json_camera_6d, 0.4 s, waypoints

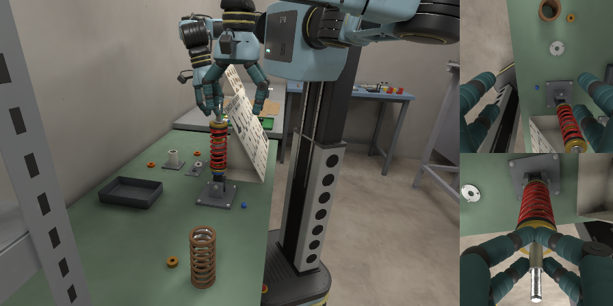R -52 -131 795, 22 93 31, 34 -37 86, 0, tips 19 -7 129, 19 5 128, -19 13 131, -19 -14 131. L 11 -100 520, -3 91 41, -96 -14 23, 77, tips 19 47 131, 19 -47 131, -19 -47 131, -19 47 131. Base. Camera 511, 3 -91 -40
{"right": {"position": [-0.052, -0.131, 0.795], "rotation": [-0.916, 0.081, 0.394, 0.340, -0.370, 0.865], "gripper": 0.000, "thumb": [0.019, -0.007, 0.129], "index": [0.019, 0.005, 0.128], "middle": [-0.019, 0.013, 0.131], "ring": [-0.019, -0.014, 0.131]}, "left": {"position": [0.011, -0.100, 0.520], "rotation": [-0.264, 0.386, -0.884, -0.964, -0.136, 0.228], "gripper": 0.077, "thumb": [0.019, 0.047, 0.131], "index": [0.019, -0.047, 0.131], "middle": [-0.019, -0.047, 0.131], "ring": [-0.019, 0.047, 0.131]}, "base": [0.000, 0.000, 0.000]}

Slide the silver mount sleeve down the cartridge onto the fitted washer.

{"right": {"position": [-0.053, -0.130, 0.796], "rotation": [-0.916, 0.080, 0.394, 0.340, -0.369, 0.865], "gripper": 0.032, "thumb": [0.019, -0.024, 0.131], "index": [0.019, 0.024, 0.131], "middle": [-0.019, 0.025, 0.131], "ring": [-0.019, -0.025, 0.131]}, "left": {"position": [0.010, -0.100, 0.520], "rotation": [-0.264, 0.385, -0.884, -0.964, -0.135, 0.228], "gripper": 0.077, "thumb": [0.019, 0.047, 0.131], "index": [0.019, -0.047, 0.131], "middle": [-0.019, -0.047, 0.131], "ring": [-0.019, 0.047, 0.131]}, "base": [0.000, 0.000, 0.000]}
